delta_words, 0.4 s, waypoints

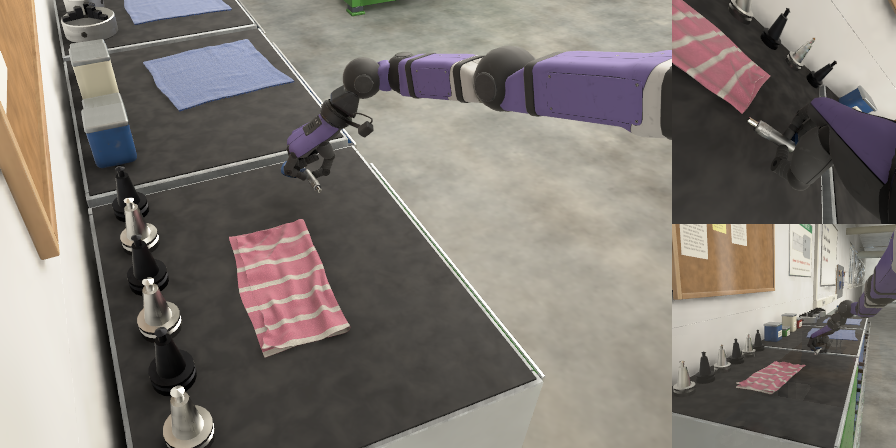R -65 739 1023, -1 100 3, -97 0 -25, 0, tips 18 36 104, 19 59 105, 7 32 70, -8 28 64, -17 31 56. Base. Camera 1738, -1 64 77, 100 1 0

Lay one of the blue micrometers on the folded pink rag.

R left 15 up 7 near 148 tipnear 1 cw 4t503522484i505478482m500500500r500500499l501500501 B500500500
